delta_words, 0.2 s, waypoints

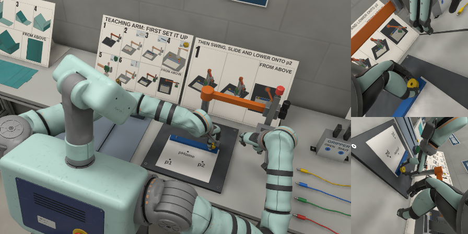R 317 824 704, 30 90 32, -74 0 67, 43, tips 13 11 104, 17 67 106, 4 67 105. L 194 886 764, 7 100 -5, -58 0 -82, 20, tips 13 -21 105, 18 -54 105, 3 -53 105. Base. Camera 1753, 4 70 71, 100 -6 0

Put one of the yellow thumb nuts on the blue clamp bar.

R right 0 open 1t500500500i500500500m500500500 L down 2 cw 6 close 15t501486496i499509497m501504499 B500500500
